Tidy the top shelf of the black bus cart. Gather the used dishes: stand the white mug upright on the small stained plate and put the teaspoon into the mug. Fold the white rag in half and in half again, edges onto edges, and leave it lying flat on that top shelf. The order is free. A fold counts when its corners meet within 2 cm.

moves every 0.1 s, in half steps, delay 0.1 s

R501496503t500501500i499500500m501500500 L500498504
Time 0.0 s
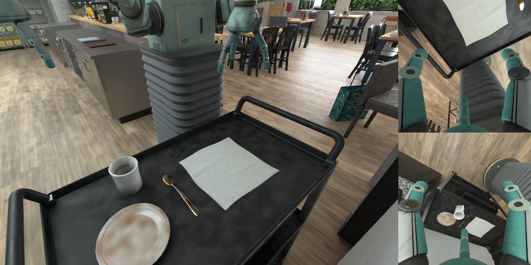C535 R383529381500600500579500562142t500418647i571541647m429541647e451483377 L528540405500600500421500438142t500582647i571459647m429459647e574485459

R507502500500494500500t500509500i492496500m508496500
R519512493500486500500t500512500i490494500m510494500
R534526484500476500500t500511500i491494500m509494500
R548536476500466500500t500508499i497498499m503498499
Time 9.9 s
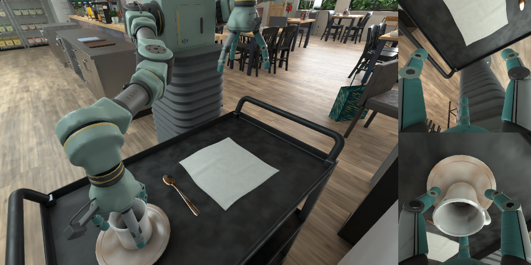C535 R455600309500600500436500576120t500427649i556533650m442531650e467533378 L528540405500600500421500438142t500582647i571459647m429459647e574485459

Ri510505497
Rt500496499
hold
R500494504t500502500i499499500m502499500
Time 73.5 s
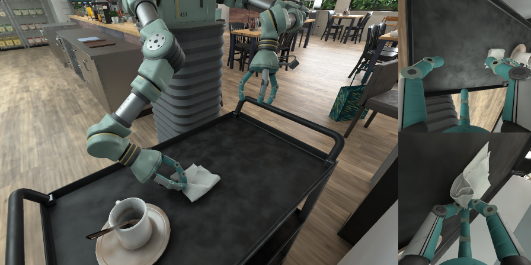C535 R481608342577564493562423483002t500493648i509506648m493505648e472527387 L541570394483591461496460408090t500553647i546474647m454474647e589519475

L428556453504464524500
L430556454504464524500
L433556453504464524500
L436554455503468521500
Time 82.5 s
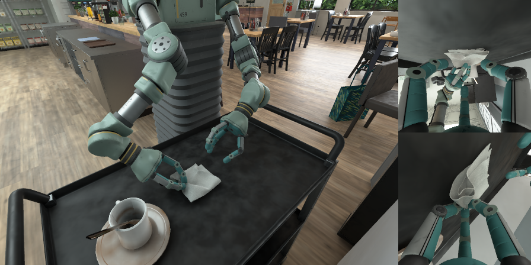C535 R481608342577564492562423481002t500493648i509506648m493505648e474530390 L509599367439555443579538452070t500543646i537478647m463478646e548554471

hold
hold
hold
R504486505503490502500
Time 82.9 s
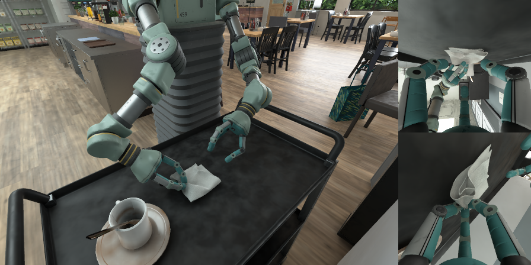C535 R481608342577563493562423483002t500493648i509506648m493505648e473530389 L510599367439553442579542455070t500543646i537478647m463478646e549555472

R509476508505480503500
R514468509506470506500
R515468510506468506500
R518468509507468504500
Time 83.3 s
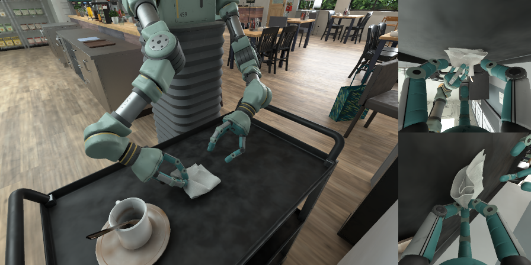C535 R483604343575566506566426489002t500493648i509506648m493505648e473528388 L510599367439553442579542455070t500543646i537478647m463478646e549555472

R519468512507468504500
R522470514507468504500
R522468514506468506500
R524470515506470506500
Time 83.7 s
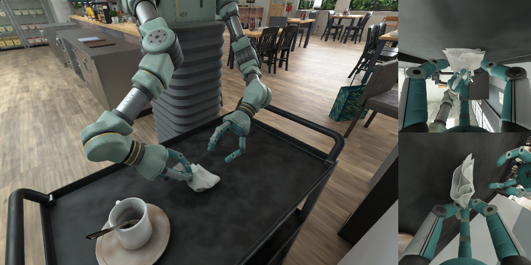C535 R486600345570567524569428499002t500493648i509506648m493505648e472525386 L510599367439553442579542455070t500543646i537478647m463478646e549555472

R522472514504472505500
R514480511502480504500
R507488507
hold
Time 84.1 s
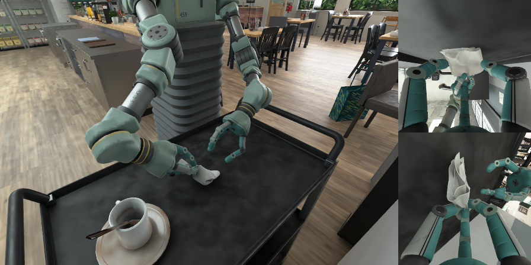C535 R489597346565568534571430507002t500493648i509506648m493505648e472523385 L510599367439553442579542455070t500543646i537478647m463478646e549555472

hold
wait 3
R501494506
hold
hold
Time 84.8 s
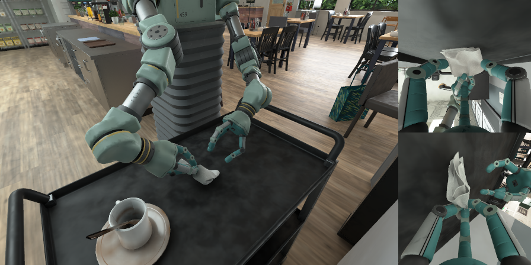C535 R489597346565568534571429507002t500493648i509506648m493505648e473523385 L510599367439553442579542455070t500543646i537478647m463478646e549555472

R500496504
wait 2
R506476509497510498500 L503496518500492500500
R514458516496520495500 L504496535500484500500
R524438522494530494500 L506496554500474500500
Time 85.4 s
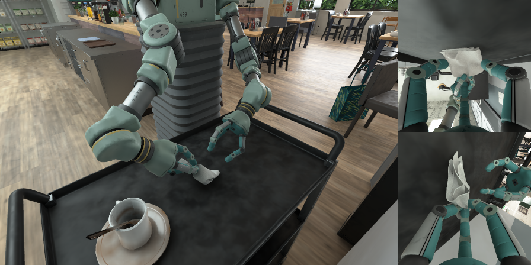C535 R490594347567568530570429505002t500493648i509506648m493505648e477520387 L510599369441553439581542458070t500543646i537478647m463478646e550557475

R527434524493534493500 L508492559499470502500
R526446519494538494500 L504492550499476502500
R520462513496540495500 L504492535499484502500
R516480508497540498500 L501496522500492500500
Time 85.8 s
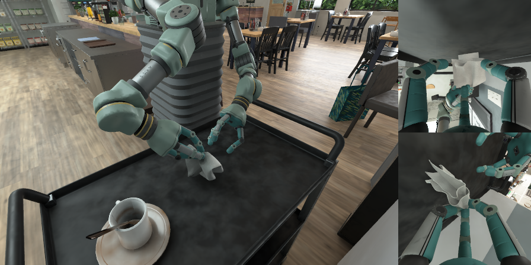C535 R495585349574566511567426492002t500493648i509506648m493505648e490512392 L512598377450553431586542471070t500543646i537478647m463478646e551565488

R516486505497540498500 L501498517500492500500
R517490503497540498500 L500498514500494500500
R517490506498540499500 L502496515500492500500
R517488506497542498500 L502496515500494500500
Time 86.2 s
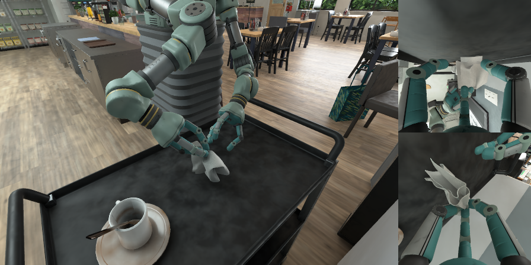C535 R498583349575565491562425477002t500494648i509506648m493506648e498512399 L512598380453553429587542474070t500543646i537478647m463478646e550567492

R518488509497542498500 L503496518500494500500
R517488506497542498500 L501496517500494500500
R517490506497540498500 L501496517500494500500
R514490504498534499500 L501496513500494500500
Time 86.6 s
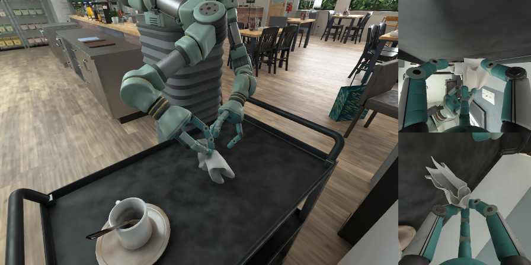C535 R501582349571564471554424464002t500494648i509506648m493506648e506512407 L512598382456553427588542478070t500543646i537478647m463478646e549569495

R511492505498528499500 L501498510500494500500
R507494504498518499500
R502496504 L498496503
hold
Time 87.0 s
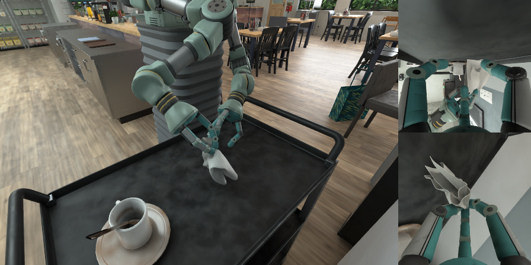C535 R503581349567563462548423458002t500494648i509506648m493506648e510511412 L513598383458553426588542480070t500543646i537478647m463478646e548570496

hold
hold
hold
hold
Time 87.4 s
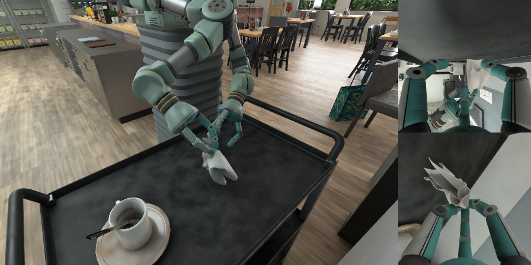C535 R503581349567563462548423458002t500494648i509506648m493506648e510511412 L513598383458553426588542480070t500543646i537478647m463478646e548570496

R499498502
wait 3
R499496502
R500496500500502500500 L502496501
R510500495500510500500 L511496490
R521504489500522500500 L522496476
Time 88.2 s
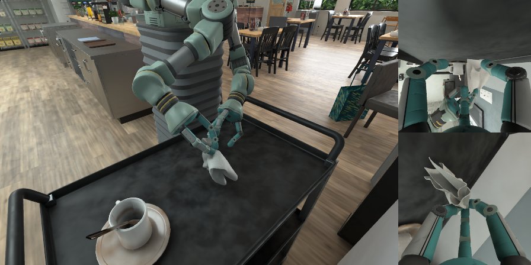C535 R503581348566563460548423457002t500494648i509506648m493506648e510510412 L513598383458553426588542480070t500543646i537478647m463478646e549570496

R530508486500530500500e520466517 L531496463
R534508484500534500500e518448509 L536496459
R525510487500530500500e510452499 L531498465
R512514496500524500500e506472501 L524498473
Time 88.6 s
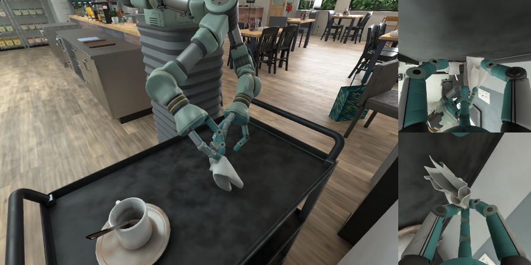C535 R508583345558563449539423449001t500494648i509506648m493506648e514504415 L519598376458553426588542480070t500543646i537478647m463478646e551566490

R491518506 L511496486
R478518512
R468516518
R468512518
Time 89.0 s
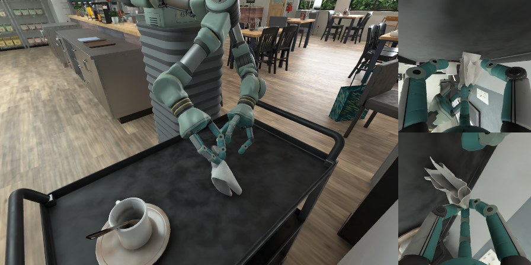C535 R506587346555563446536423447001t500494648i509506648m493506648e513505415 L520598373458553426588542480070t500543646i537478647m463478646e551565488

R467512519 L499498502
R470510517
R477506514
hold
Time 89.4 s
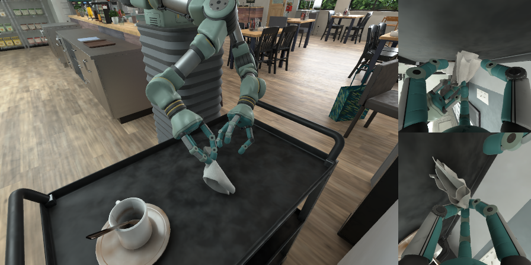C535 R501589349555563446536423447001t500494648i509506648m493506648e512508414 L520598373458553426588542480070t500543646i537478647m463478646e551565487

hold
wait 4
R500500514500512500500e507488507
R497502527500522500500e512474510
R494506532500522500500e512474510
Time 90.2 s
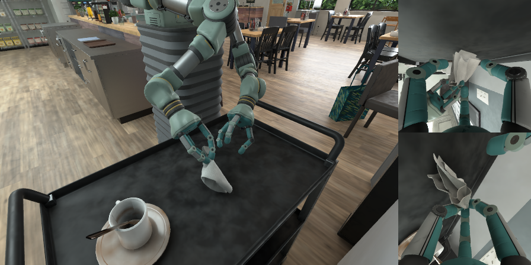C535 R500590350553563444534423446001t500494648i509506648m493506648e513507415 L520598373458553426588542480070t500543646i537478647m463478646e551565487

R488508523500516500500
R481510512
R473512502
R467512496
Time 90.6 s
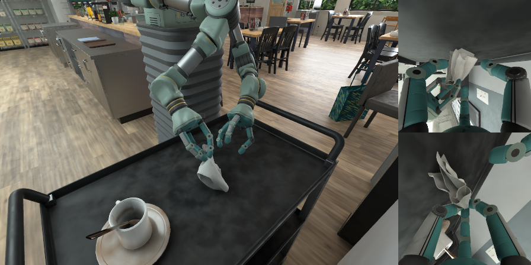C535 R498591353548563439529423443001t500494648i509506648m493506648e513507415 L521598374458553426588542480070t500543646i537478647m463478646e551565487

R464510494
R461508494
R461504494
R462506497
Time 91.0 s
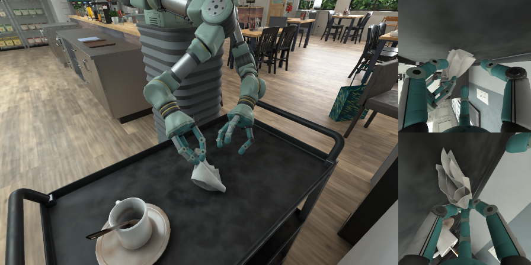C535 R492594352548564439529423443001t500494648i509506648m493506648e510511412 L520598373458553426588542480070t500543646i537478647m463478646e551565487

R464504497
R475502498
hold
hold
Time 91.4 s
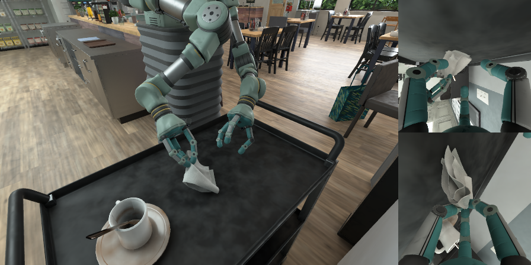C535 R486595351548564439529423443001t500494648i509506648m493506648e507514410 L520598373458553426588542480070t500543646i537478647m463478646e551565487

hold
hold
R487506506
R472514506
R460520508
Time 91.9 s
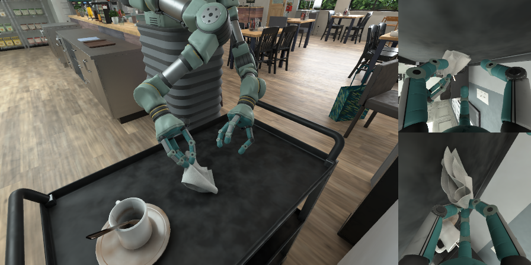C535 R484596351548564439529423443001t500494648i509506648m493506648e506515409 L521598373458553426588542480070t500543646i537478647m463478646e551565487

R459520509
R460522511
R463524510
R466524509
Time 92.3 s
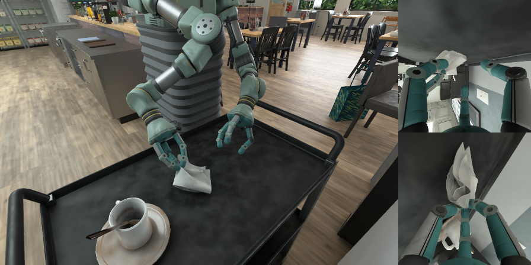C535 R478600353548564439529423443001t500494648i509506648m493506648e502522408 L520598373458553426588542480070t500543646i537478647m463478646e551565487

R469526511
R474524512
R475524510
R478522509
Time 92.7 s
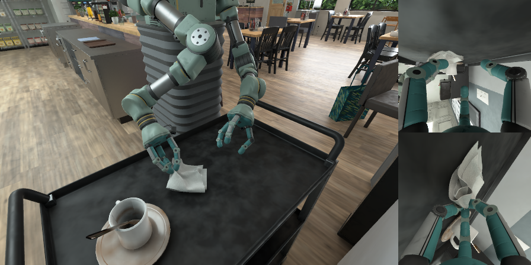C535 R472605354548564439529423443001t500494648i509506648m493506648e499528407 L520598373458553426588542480070t500543646i537478647m463478646e551565487

R480520509
hold
R492504505
hold
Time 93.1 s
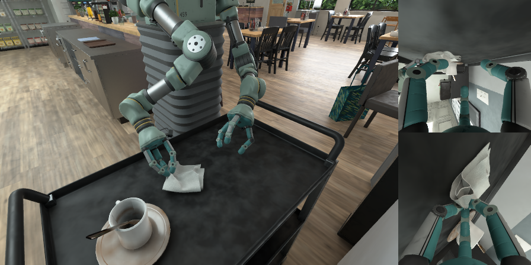C535 R470608355548563439529423443001t500494648i509506648m493506648e497531407 L520598373458553426588542480070t500543646i537478647m463478646e551565487

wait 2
L487498499504500498500t500495500i496503500m504502500
L473498495508500495500
L459498491511502493500t500495500i496503500m504503500
L459500491514502492500t500495500i496502500m504503500
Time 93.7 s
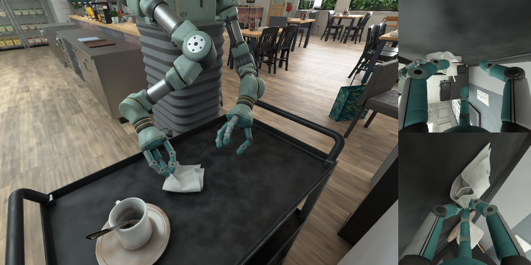C535 R470608355548564439529423443001t500494648i509506648m493506648e496531407 L518598373459556428589541481063t500539646i534481647m466480646e549564485

L457498490514500492500t500495500i496502500
L459500491514500492500t500495500i496502500m504502500
L459500491513500491500t500495500i496502500m504502500
L460500492513502491500t500495500i496502500e485478460
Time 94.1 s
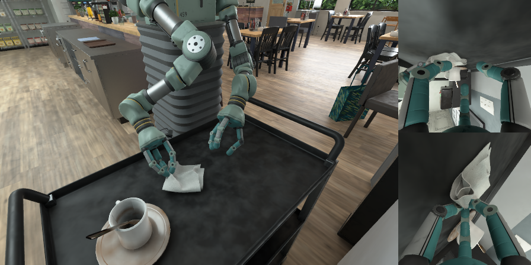C535 R470609355548564439529423443001t500494648i509506648m493506648e496531407 L510599371461564433591539484052t500533646i530483647m470483646e545562479

L459498491513502491500t500495500i496502500m504502500e493472455
L459498491514500492500t500496500i496502500m503502500e499464452
L461502490514500492500t500496500i496502500m503502500e496460450
L464504489514500492500t500496500i496502500m503502500e491458450
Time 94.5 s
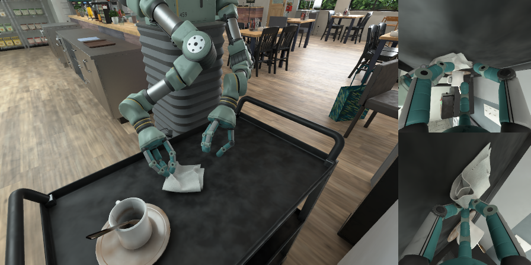C535 R470609355548564439529423443001t500494648i509506648m493506648e497531407 L503600369465571439593535487042t500527646i525485647m474485646e544557472

L467506489510502495500t500496500i496502500m503502500e485464455
L473506490508500495500t500496500i496503500m503502500e484470462
L478506491507500497500t500496500i496503500m503502500e482474468
L481508493507500497500t500496500i496503500m503502500e481474469
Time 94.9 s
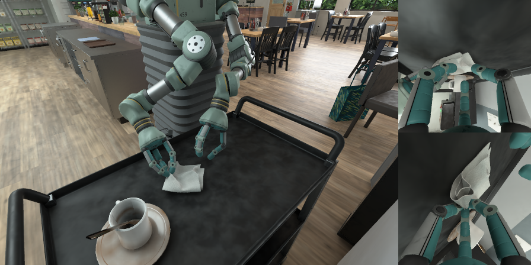C535 R470609355548564439529423443001t500494648i509506648m493506648e497531407 L498602366467576444594532489032t500522646i521488647m477487646e542551465

L482508491507500497500t500496500i496502500m503502500e479474470
L483512489505500496500t500496500i496502500m503502500e476476471
Re500492493 L481510488504500498500t500496500i495502500m504502500e471474470
L485512490504500498500t500496500i496502500e472476473
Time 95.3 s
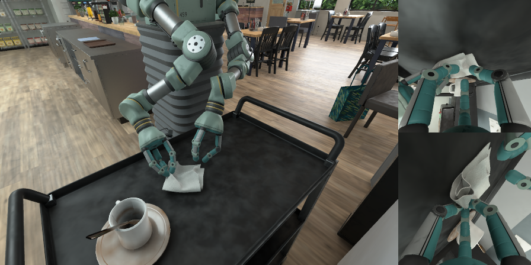C535 R470609355548564439529423443001t500494648i509506648m493506648e497531407 L494604364469579446595531490023t500517646i516491647m481489646e538547461

L490504494t500496500i495503500m504502500e478482479
L496500500501500498500t500496500i495503500m504502500
Lt500496500i495503500
Lt500496500i495503499m504502500
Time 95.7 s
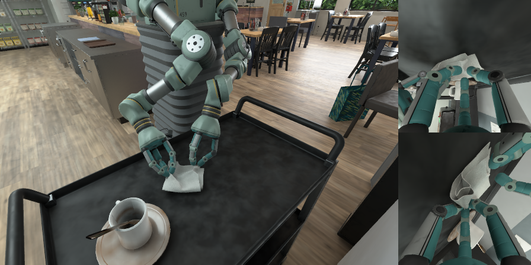C535 R470609355548564439529423443001t500494648i509506648m493506648e496530407 L492606363470580448595530490012t500512646i511494647m485491646e535545459

L502496504t500496500i495503499m504502500
Lt500496500i495503500m504502500
Lt500496500m504502500
Lt500496500i497502500m504502500
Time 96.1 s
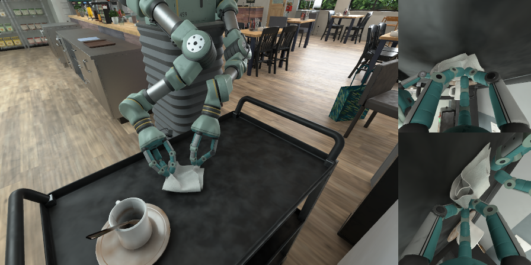C535 R470608355548564439529423443001t500494648i509506648m493506648e496530407 L493606363470580448595530490003t500508647i506496647m489493646e536545459

Lm504502500e504488490
Lm504503500e513480487
Lm505503500e517470480
Lt500496498i496503497m502502498e517468480
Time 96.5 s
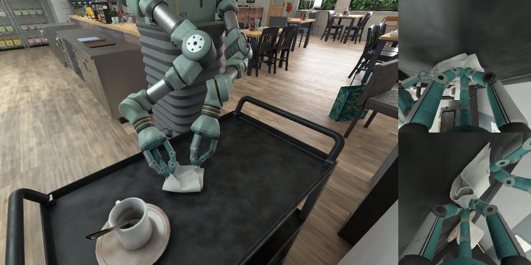C535 R470608355548563439529423443001t500494648i509506648m493506648e496530407 L493606363470580448595530490000t500507648i506495648m492495647e538543457

L500496504t500493497i493505496m505503497e514468478
Le510470480
L496502502t500494497i493505496m505503497
L493508500
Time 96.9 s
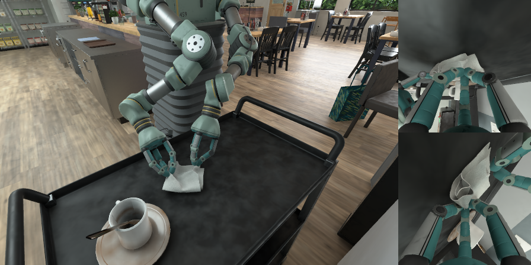C535 R470609355548564439529423443001t500494648i509506648m493506648e496530407 L493606363470580448595530490000t500506648i506495648m492495647e540538454

L489512498
L491514499t500495497
L494512501i494504496
L498512503
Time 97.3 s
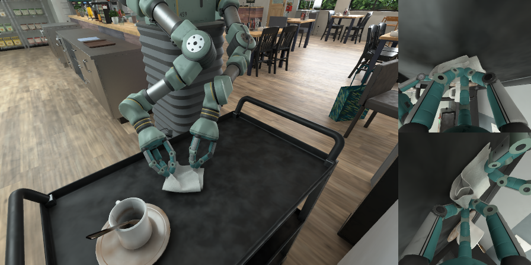C535 R470609355548564439529423443001t500494648i509506648m493506648e496530407 L491609362470580448595530490000t500506647i506495648m493496647e536538454

L500510504t500487493i484510489m514508491
L501510506t500478486i473516479m525514481e488498493
Lt500473482i468520471m530517474
hold
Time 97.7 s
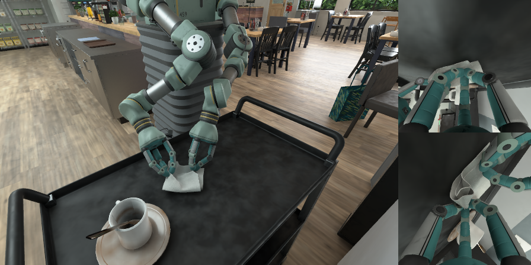C535 R470609355548564439529423443001t500494648i509506648m493506648e496530407 L491611362470580448595530490000t500505647i504496647m494496646e534538453

L500498504
hold
hold
hold
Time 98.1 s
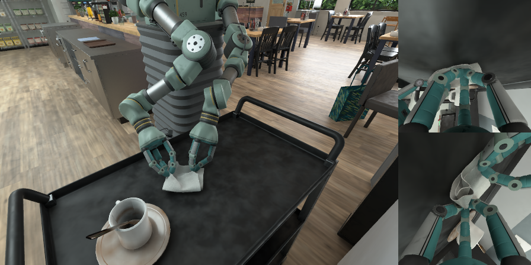C535 R470608355548564439529423443001t500494648i509506648m493506648e496530407 L491611362470580448595530490000t500504646i504495647m494496646e534538453

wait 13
L500496504
Le497490493
hold
Le499484490
R496498502 L500498504
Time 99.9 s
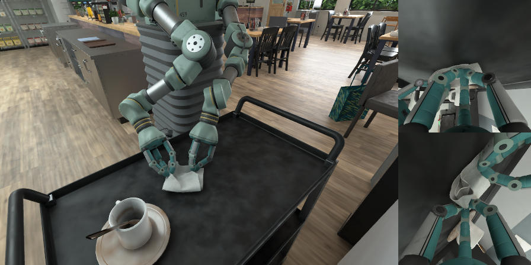C535 R470608355548563439529423443001t500494648i509506648m493506648e496530407 L491611361470580448595530490000t500504646i504495647m494496646e534537452

R493496503
R490496501 L499500506
R488496500
R488498500
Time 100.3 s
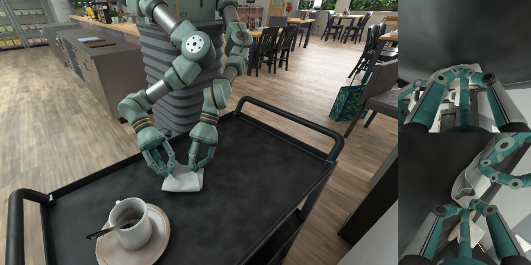C535 R468608355548564439529423443001t500494648i509506648m493506648e496531406 L491611361470580448595530490000t500504646i504495647m494496646e534536452

R487498501 L501498506
R487496501
R487496501
hold
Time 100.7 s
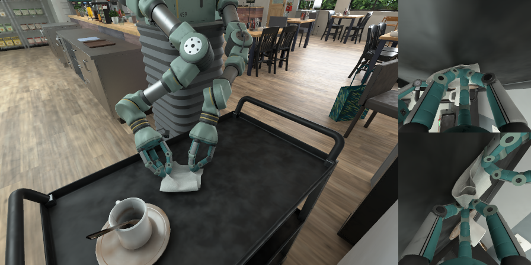C535 R467609355548563440529423443002t500494648i509506648m493506648e494532406 L491611361469579448595530490000t500504646i504495647m494496646e534536452

hold
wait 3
L503488507
L503478507t500476483i470520472m528517475
L504472505502496504500t500488490i481514483m518511485
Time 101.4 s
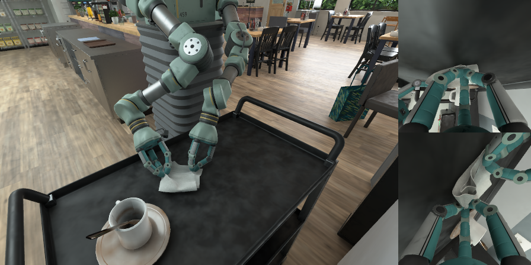C535 R466609354548564439529423443001t500494648i509506648m493506648e494532406 L491611362470580448595530490000t500504646i504495647m494496646e536535452

L501474503502492508500t500512499i506499496m495497497
L501480503504484512500t500531502i524488500m478487501
L501486503505480515500t500525501i526486501m476485502
L499488502507478519500t500519500
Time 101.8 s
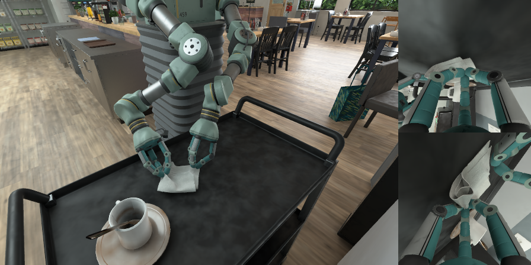C535 R466609354548564439529423443001t500494648i509506648m493506648e494532406 L491607361469579447594535497025t500524647i516491645m483490645e538535452

L502488501507476519500t500507499
L502488501507476519500
L502488501505476518500
L502488501507478519500
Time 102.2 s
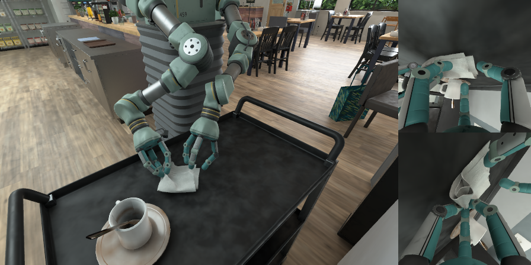C535 R466609354548564439529423443001t500494648i509506648m493506648e494532406 L491606361468578446589545512055t500535647i531482647m469482647e539536453

L501488503507478519500
L502488501507478519500
L501488503505476518500
L500488500505476518500
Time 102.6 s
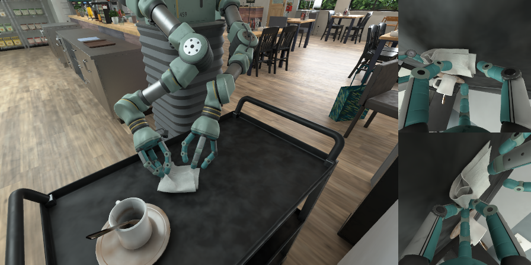C535 R466609354548564439529423443001t500494648i509506648m493506648e494532406 L492605360466577446581553526055t500535647i531482647m469482647e539537453

L499488502505476518500
L500488500505478518500
L502488501505478518500
L502488501505478518500
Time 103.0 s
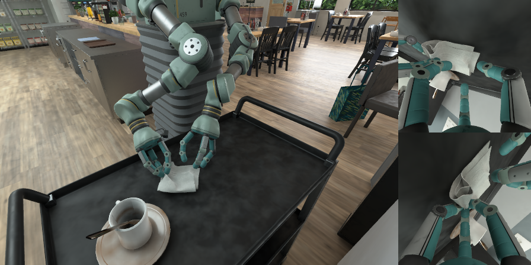C535 R466609354548564439529423443001t500494648i509506648m493506648e494532406 L492603359466575444570560539055t500535647i531482647m469482647e540538454

L502490501507480516500
L501492503504486512500
hold
hold
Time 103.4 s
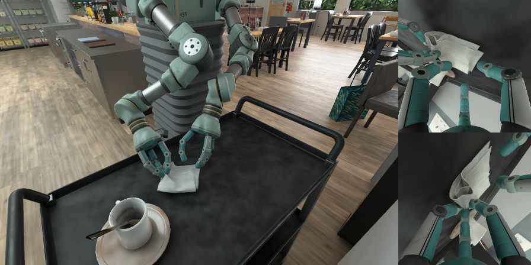C535 R466609354548564439529423443001t500494648i509506648m493506648e494532406 L492602359466574442559565548055t500535647i531482647m469482647e540539455

hold
L492502502
L486510500
L483514501
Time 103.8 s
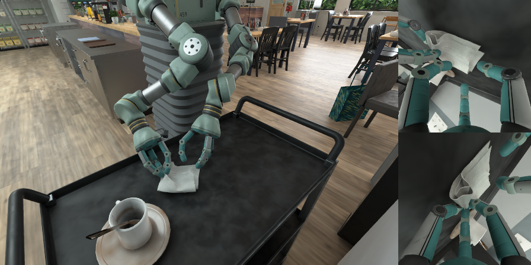C535 R466609354548564439529423443001t500494648i509506648m493506648e494532406 L491603358466574442559565548055t500535647i531482647m469482647e538539455

L487514501
L492512505
L494512506
L497508508
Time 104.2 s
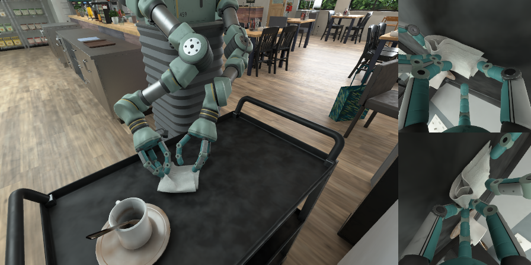C535 R466609354548564439529423443001t500494648i509506648m493506648e494532406 L489606358466574442559565548055t500535647i531482647m469482647e535540455

L496506510
L494500510
L491500511
L490498512
